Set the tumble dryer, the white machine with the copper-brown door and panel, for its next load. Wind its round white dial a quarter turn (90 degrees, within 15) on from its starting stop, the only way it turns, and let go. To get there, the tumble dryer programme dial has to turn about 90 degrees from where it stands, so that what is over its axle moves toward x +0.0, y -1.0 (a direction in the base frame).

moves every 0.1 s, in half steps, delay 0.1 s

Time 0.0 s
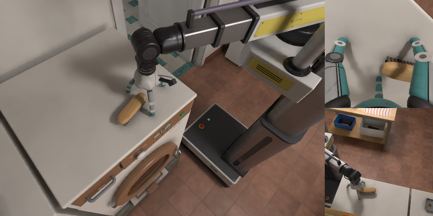C559 R494655359500600500428500431142t500418647i571541647m429541647e517594368

hold
R500494500
R500480500e500480500
R500462500e500464500
R502450501e500456500
R500446500e500454500
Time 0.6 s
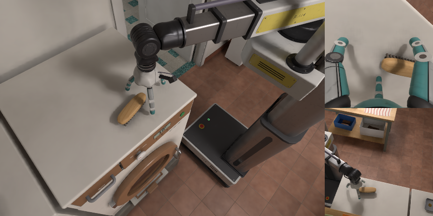C559 R494649359500600500428500431142t500418647i571541647m429541647e517587368

R500450500e500454500
R500460500e500460500
R502476501e500478500
hold
hold
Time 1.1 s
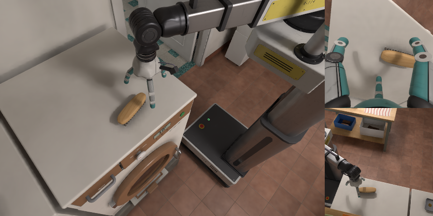C559 R494641359500600500428500431142t500418647i571541647m429541647e518579368

R501502485506500507500t500501500i499499500m501499500
R503498469514500514500t500505500i496498500m504498500
R507494453522500521500t500508500i493496500m507496500
R507488447527500525500t500510500i492495500m508495500
R505484446528500528500t500510500i491495500m509495500
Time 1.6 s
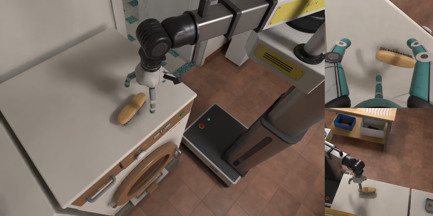C559 R495640351486598514428500431131t500426647i564537647m436537647e525579354

R505478448528500528500t500508500i491495500m509495500
R503472448528500528500t500506500i491495500m509495500
R503464448528500528500t500505500i490494500m510494500
R503460448528500528500t500506500i490494500m510494500
R502456449528500528500t500507500i490494500m510494500
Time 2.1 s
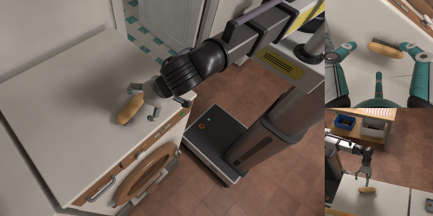C559 R495631337463585538428500431102t500438647i549529647m451529647e537579330

R500452449531500527500t500507500i491495500m510495500
R501446447531500527500t500508500i496498500m504498500
R503442446528500528500t500508500i496498500m504498500
R505438446528500528500t500509500i497498500m503498500
R505434446530500528500t500499500i499499500m501499500
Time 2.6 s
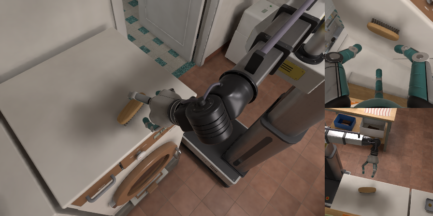C559 R495616324444560557428500430080t500450647i541524647m459524647e546579308

R506432445530500528500t500506499i487493498m512493498
R507428443530500528500t500501500i499499500m501499500
R507426443528500528500t500505500
R509422442528500528500
R511420442529500526500
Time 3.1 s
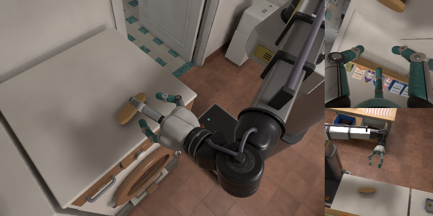C559 R497597309433528569428499430073t500454647i538522647m462522647e552580288

R510424444527500525500
R511432449524500522500
R511448459519500518500
R509462471514500514500
R503478486
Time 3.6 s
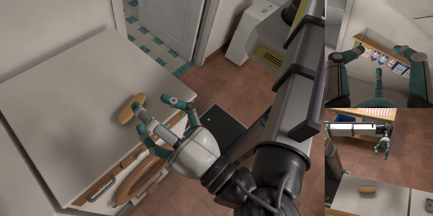C559 R500581297430502572428500430074t500455647i539522647m461522647e555579274

R501490496503500503500
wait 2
R500500500
hold
R500502500
R500506500e498508499
